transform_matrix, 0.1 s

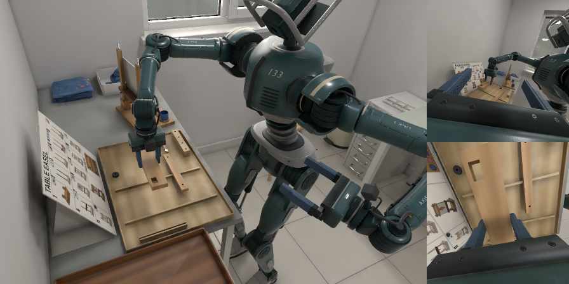R 495 -73 162, 0 1 -100, -100 9 0, 51. L 302 380 403, 34 -93 14, -94 -35 0, 110. Base. Camera 750 706 876, -43 -66 -61, -86 51 6
right matrix: -0.089 -0.996 0.003 0.495 -0.996 0.089 0.006 -0.073 -0.006 -0.003 -1.000 0.162; gripper: 0.051
left matrix: -0.048 -0.938 0.344 0.302 0.129 -0.348 -0.929 0.380 0.991 0.000 0.137 0.403; gripper: 0.110
base: 0.000 0.000 0.000

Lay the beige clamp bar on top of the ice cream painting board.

right matrix: -0.090 -0.996 -0.002 0.475 -0.996 0.090 0.004 -0.088 -0.004 0.002 -1.000 0.205; gripper: 0.041
left matrix: -0.048 -0.937 0.345 0.301 0.128 -0.348 -0.929 0.380 0.991 -0.001 0.137 0.403
